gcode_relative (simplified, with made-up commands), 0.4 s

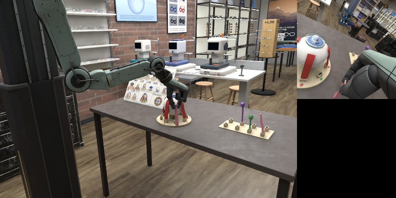R 372 447 951, -4 3 -100, 56 83 0, 1, tips 20 41 148, 22 67 151, 8 54 76, -13 51 68. Base. Camera 864 -506 1314, -55 78 -29, 83 56 -4

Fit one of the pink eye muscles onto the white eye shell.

G91 G1 X-23.7 Y2.7 Z5.9 A0.2 B-0.1 C-15.3 S0.0
